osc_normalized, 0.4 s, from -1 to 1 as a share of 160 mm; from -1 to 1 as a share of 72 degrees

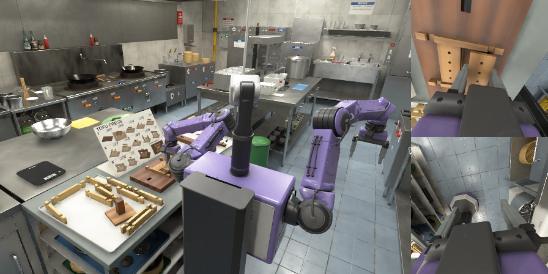R 528 -363 298, 0 0 -100, 0 -100 0, 94. L 340 523 68, 0 0 -100, 0 -100 0, 49. Base. Camera -628 -271 805, 78 47 -42, 52 -85 2

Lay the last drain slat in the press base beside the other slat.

[0.000, 0.000, 0.000, 0.000, 0.000, 0.000, -1.00, -0.002, -0.006, -0.012, -0.002, -0.003, 0.003, 0.18, 0.000, 0.000, 0.000]
